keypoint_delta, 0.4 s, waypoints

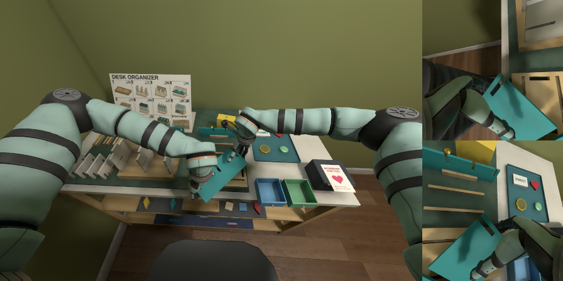R 98 488 332, -40 84 -36, 62 54 57, 79, tips 12 -7 104, 19 85 105, 4 86 106. L -25 490 219, 40 84 36, 62 -54 57, 80, tips 12 7 104, 18 -85 105, 4 -85 105. Base. Camera 1386, 0 75 66, 100 0 0

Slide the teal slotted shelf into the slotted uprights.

R514497468479501530491498501t500500500i500493502m500499500 L483497512523502466510498496t500500501i500508502m500499500 B500500500
